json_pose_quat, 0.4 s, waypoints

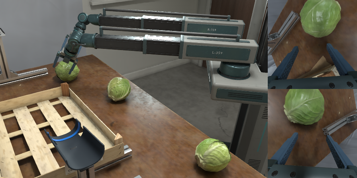R 981 -71 121, 33 47 -82, 86 22 47, 80. L 933 127 120, 51 -25 -82, -86 -21 -47, 80. Camera 309 1359 752, 15 -85 -50, -98 -19 1
{"right": {"position": [0.981, -0.071, 0.121], "rotation": [0.000, 0.549, 0.780, 0.301], "gripper": 0.080}, "left": {"position": [0.933, 0.127, 0.120], "rotation": [0.077, -0.721, 0.625, -0.287], "gripper": 0.080}}

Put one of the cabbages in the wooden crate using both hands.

{"right": {"position": [0.981, -0.071, 0.075], "rotation": [0.000, 0.548, 0.778, 0.308]}, "left": {"position": [0.933, 0.127, 0.075], "rotation": [0.079, -0.719, 0.624, -0.296]}}
